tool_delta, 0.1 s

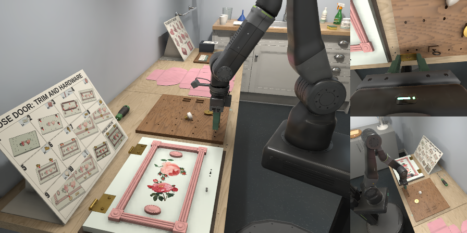R 154 487 886, 0 100 0, 25 0 97, 43. Base. Camera 545, 0 46 89, 100 0 0

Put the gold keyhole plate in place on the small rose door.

R497457482500500500490 B500500500
